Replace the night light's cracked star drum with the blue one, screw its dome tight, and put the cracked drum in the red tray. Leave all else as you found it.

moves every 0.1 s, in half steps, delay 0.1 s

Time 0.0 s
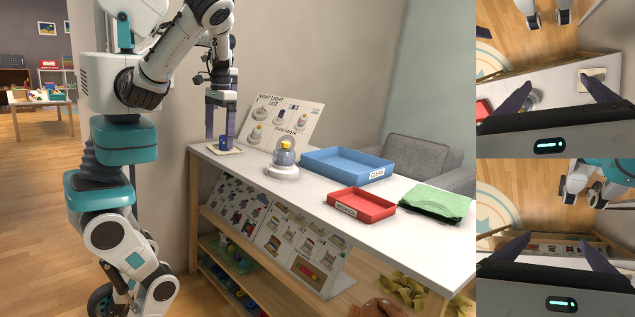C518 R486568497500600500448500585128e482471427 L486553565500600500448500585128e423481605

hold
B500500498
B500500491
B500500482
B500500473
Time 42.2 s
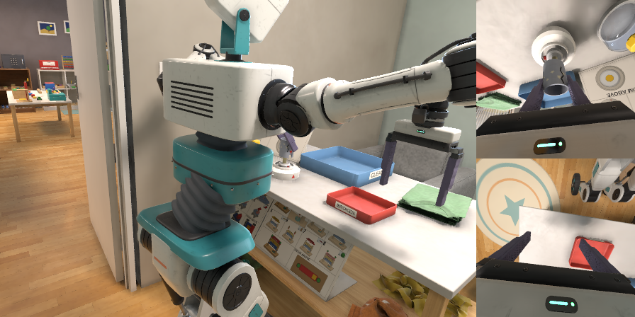C518 R611574426500600500440500580128e582498357 L557581547552582524459500591054e464501572

L543464433500514500500e549470476
L551480418500518500500e566478470
L554492410498520500500e573490467
L556498408498520498500
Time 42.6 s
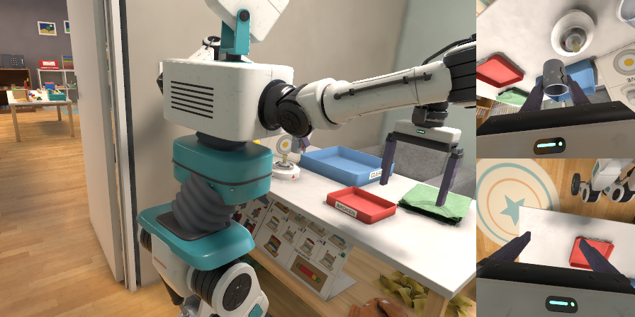C518 R611574426500600500440500580128e582498357 L567573531554582517470500595054e474494567

L556500408500520498500
L556502408500520500500
L556502408498518500500
L554502408498518498500
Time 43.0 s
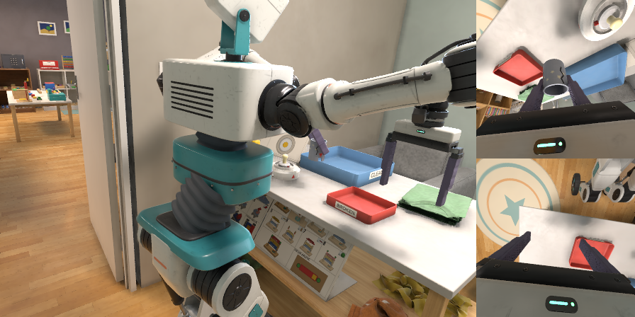C518 R611574426500600500440500580128e582498357 L578574513556582510483500599054e491494558

L556500408500520498500
L554502408500520498500e558508443
L552506410498520500500
L548520419500520500500
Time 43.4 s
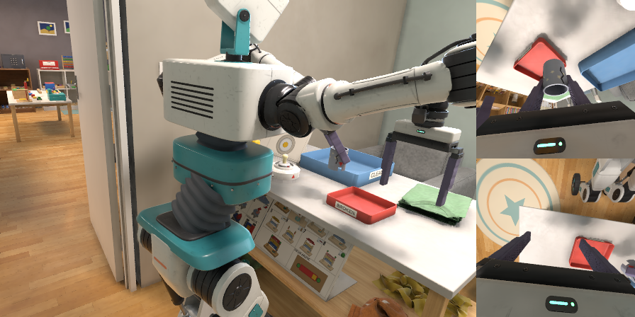C518 R611574426500600500440500580128e582498357 L590574492557582502497500600054e506496546

L543536431500518498500
L533550446498516498500
L525558459498516498500
L515548474500512498500
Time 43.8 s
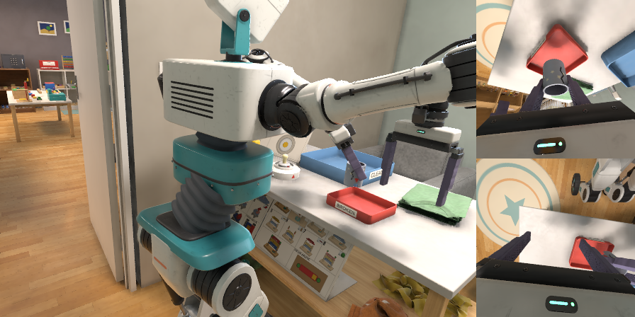C518 R611574426500600500440500580128e582498357 L601583475556582492513500599054e516504535

L508530485500506500500
L503512494500502500500
L500504500
hold
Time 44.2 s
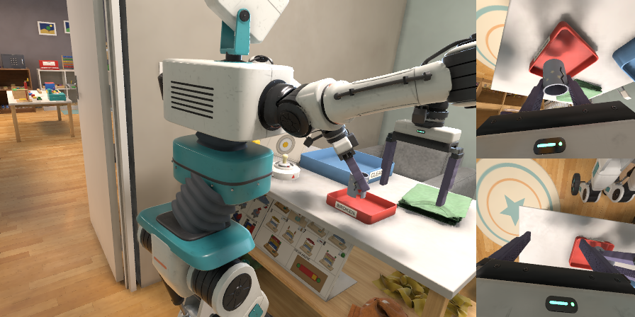C518 R611574426500600500440500580128e582498357 L602589472556582490517500599054e518509533

hold
L500500500
L500502500
L504510502
L506520503
L506534503
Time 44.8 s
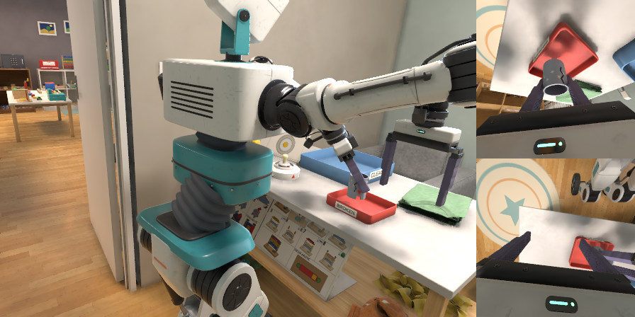C518 R611574426500600500440500580128e582498357 L603591472556582490517500599054e519510532

L506546503
L504546502
L502536500
L500522500
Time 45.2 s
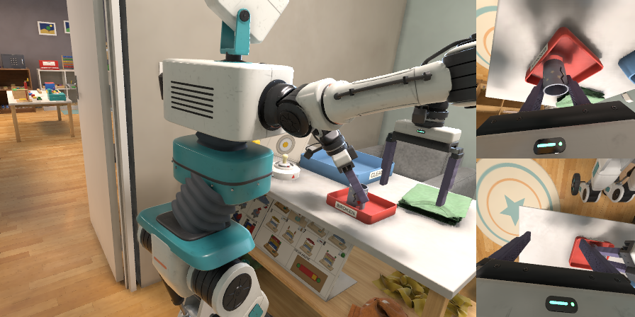C518 R611574426500600500440500580128e582498357 L604600473556582490517500599054e520515531

L500512500500500500530
hold
hold
hold
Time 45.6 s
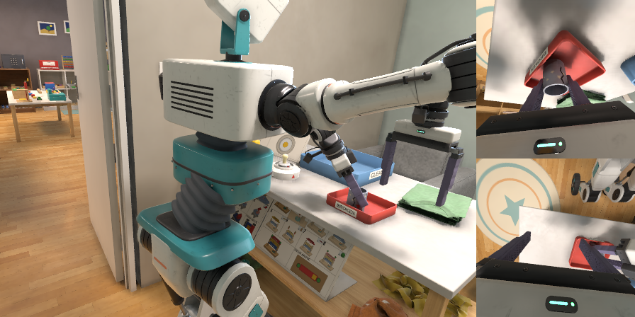C518 R611574426500600500440500580128e582498357 L604603473556582490517500599054e520517531

hold
hold
hold
hold
L500488500
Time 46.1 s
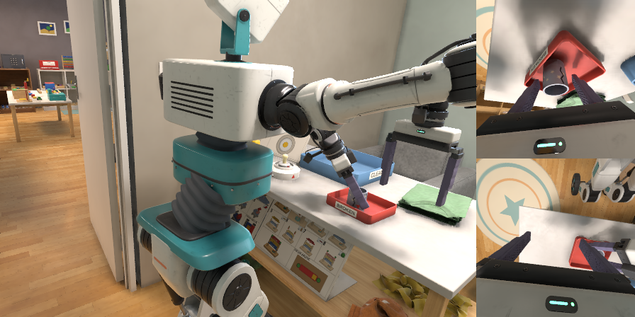C518 R611574426500600500440500580128e582498357 L604603473556582490517500599084e520517531

L500472500
L498450504500496500500
L490436513500490502500
L478438532500472504500
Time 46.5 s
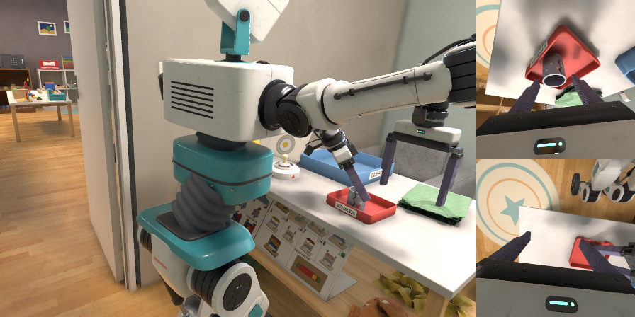C518 R611574426500600500440500580128e582498357 L603594473557582492515500599084e520513532

L465450554499452506500
L450466574499434508500
L439480587499422510500
L434486595497416510500
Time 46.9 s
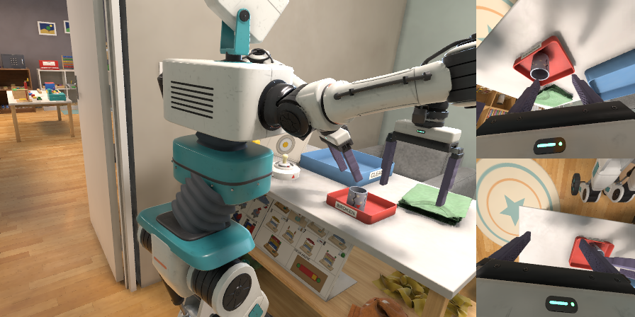C518 R611574426500600500440500580128e582498357 L594584487552585513474501597084e516503534

L430486594495414509500
L428486594495412509500e487478510
L426486592493412509500e484482514
L426486590491412507500
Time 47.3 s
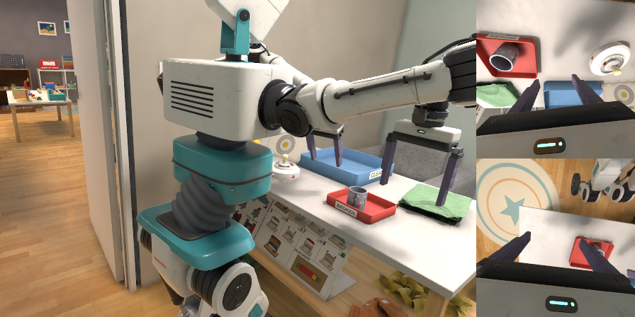C518 R611574426500600500440500580128e582498357 L578581507529588536420501560084e513498536

L427486588491412505500
L427486586491412505500
L427486582490414503500
L428486580490414501500
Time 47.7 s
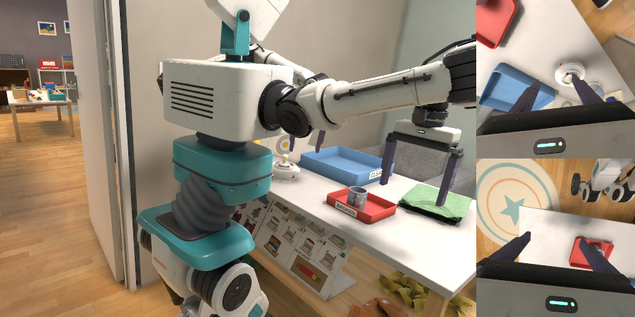C518 R611574426500600500440500580128e582498357 L562577526500592539400501497084e507496544

L428486580492414499500
L432488578492414497500
L434490576493414495500e435496550
L434494576493416495500e430498548
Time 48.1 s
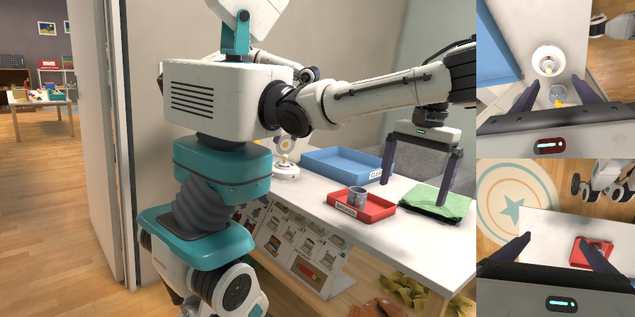C518 R611574426500600500440500580128e582498357 L546574544480595525424501436084e495496556

L436500577495416493500e424506547
L438508577497414492500e420510542
L440512577499414492500
L440514577499416492500
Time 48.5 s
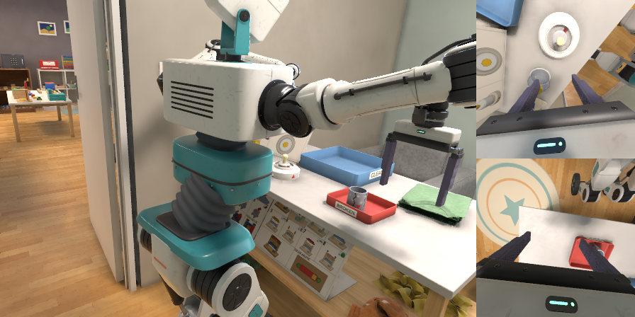C518 R611574426499600500440500580128e582498357 L532575561476597505480500402084e477497567

L442514577501416490500
L442512579503416490500
L442512579505416491500
L443514582507416493500e425510507
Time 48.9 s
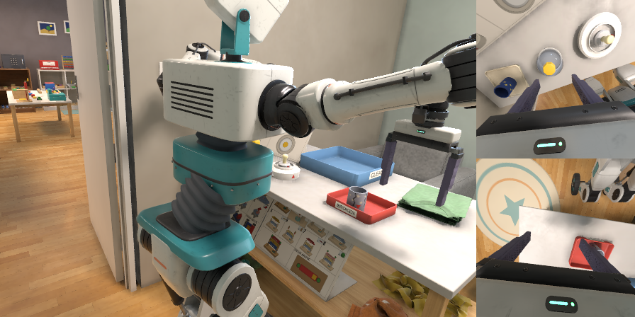C518 R611574426500600500440500580128e582498357 L518578578485599492545500411084e457501573

L443514584507414495500e433508502
L443512584509414495500e434510498
L441512585511416495500e442512497
L441512585510416497500
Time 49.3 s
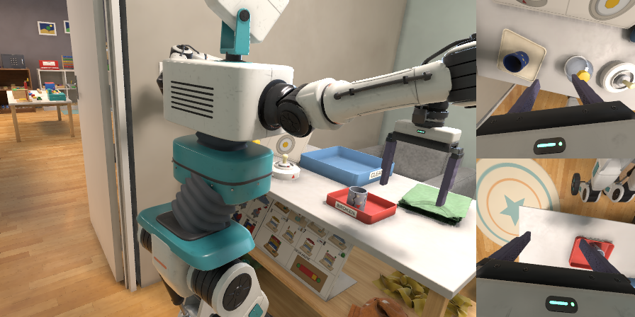C518 R611574426500600500440500580128e582498357 L505581597496600491591500458084e441503574

L443512586510416499500e462524499
L446512580510422501500
L451512568510432501500
L466508548508454501500
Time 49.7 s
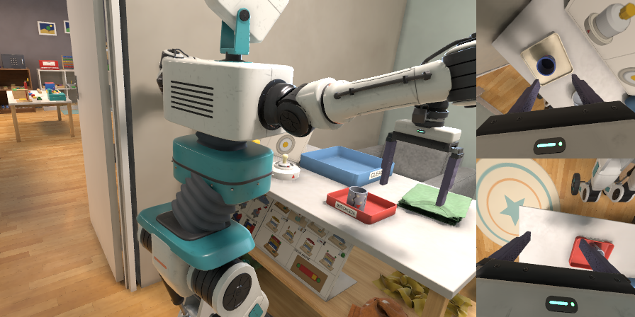C518 R611574426500600500440500580128e582498357 L493584615500600497598500519084e433508573

L478504528504474500500
L490502515502486502500
L497500506502494502500
hold
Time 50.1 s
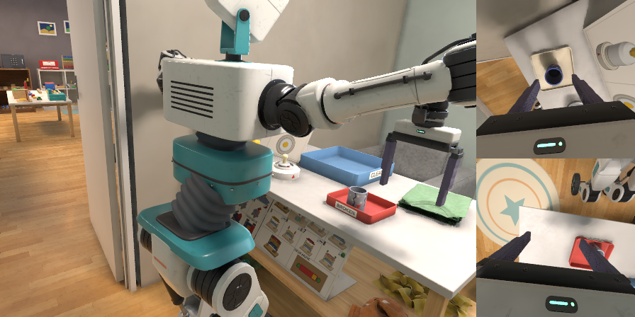C518 R611574426500600500440500580128e582498357 L489585621500600500593500538084e431509573

hold
hold
L496512500
L494526499
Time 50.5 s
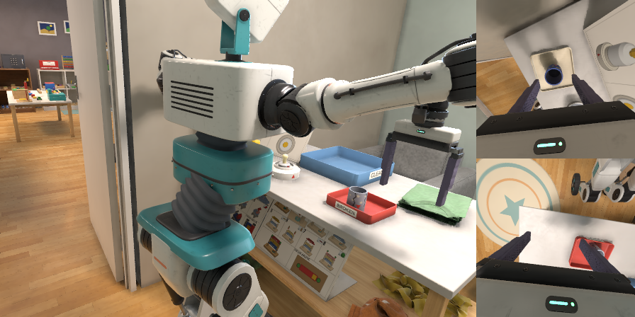C518 R611574426500600500440500580128e582498357 L488585621500600500592500538084e431509573

L494544499
L496558500
L498558500500500498500
L500548500
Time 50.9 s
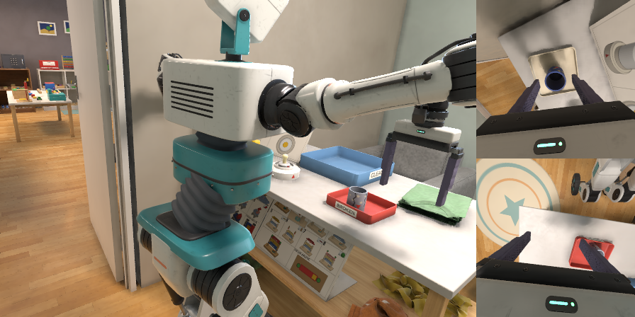C518 R611574426500600500440500580128e582498357 L487596621500600500593500538084e431512574

L500530500
L500516500
hold
hold
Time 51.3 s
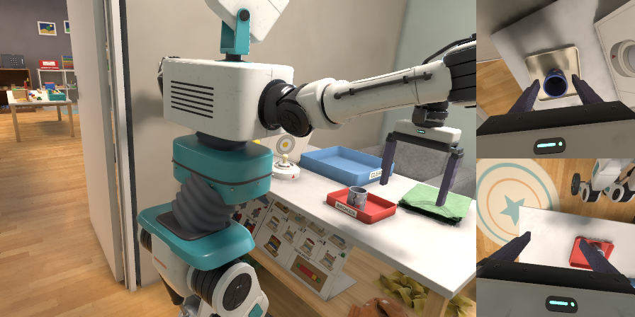C518 R611574426500600500440500580128e582498357 L487602621500600500592500538084e431515574

L500500500500500500464
hold
hold
hold
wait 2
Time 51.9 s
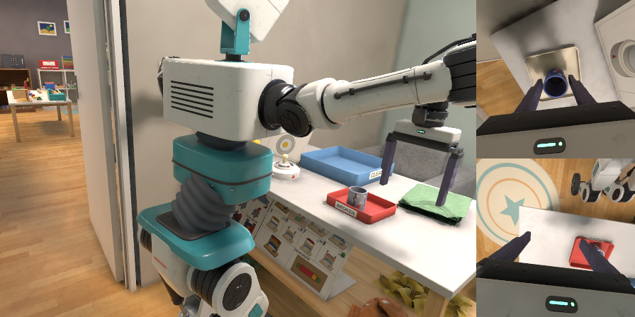C518 R611574426500600500440500580128e582498357 L487602621500600500592500538056e431515574

hold
hold
L500488500
L500470498500500500490
L502448498500502500500
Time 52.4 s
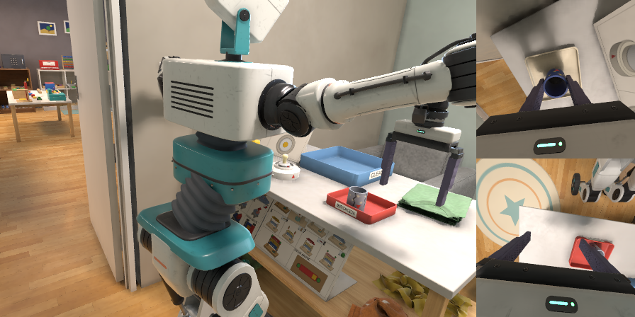C518 R611574426500600500440500580128e582498357 L487600621500600500593500538055e431514574

L505430495500506500500
L517426480500520502500e499470494
L529434465500538502500
L545448447500558502500
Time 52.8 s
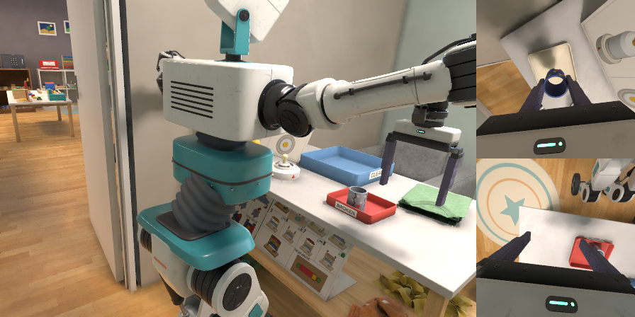C518 R611574426500600500440500580128e582498357 L490585617500600501596500527055e430510573

L557462433498572500500
L564468425498578500500
L566470424498582500500
L566470424498582500500e536476501
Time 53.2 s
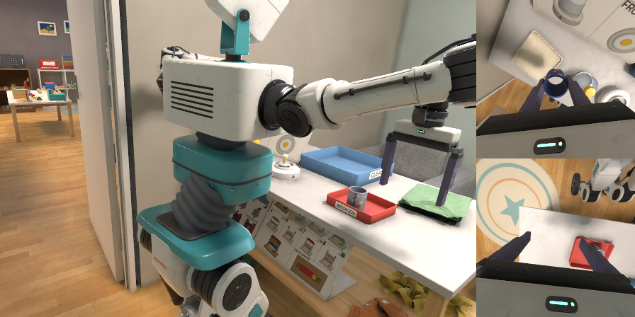C518 R611574426500600500440500580128e582498357 L503576602500600500596500471055e433506573

L564472423498582500500e540474499
L564476423500582500500
L566484424500582500500
L566496424498582500500
